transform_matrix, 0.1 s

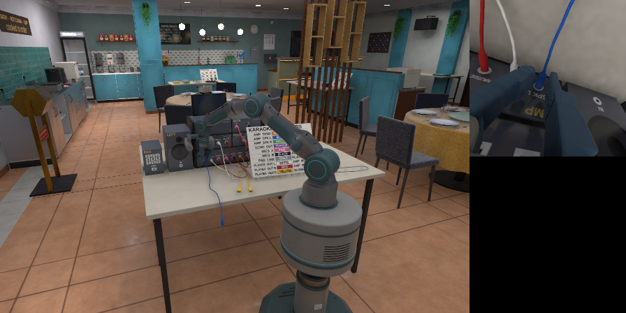R 615 473 874, 26 5 -96, -20 98 0, 21. Base. Camera -1010 593 1511, 92 -18 -36, -19 -98 -1
matrix: -0.944 -0.201 0.261 0.615 -0.195 0.980 0.049 0.473 -0.266 -0.004 -0.964 0.874; gripper: 0.021
base: 0.000 0.000 0.000

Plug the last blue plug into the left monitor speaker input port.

matrix: -0.936 -0.210 0.284 0.591 -0.202 0.978 0.056 0.469 -0.290 -0.005 -0.957 0.889; gripper: 0.024
